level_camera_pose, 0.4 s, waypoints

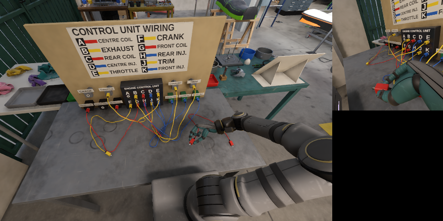R 121 550 299, -59 57 -57, -69 0 72, 3, tips 14 28 104, 14 51 105, 6 38 53. Base. Head -8 49. Camera 707, 0 75 66, 100 0 0
R530638325441557443431500572003t500500500i500500500m500500500 B500500500 E500500

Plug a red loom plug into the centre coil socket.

R530638325441557443430500571000t502515495i502486494 B500545500
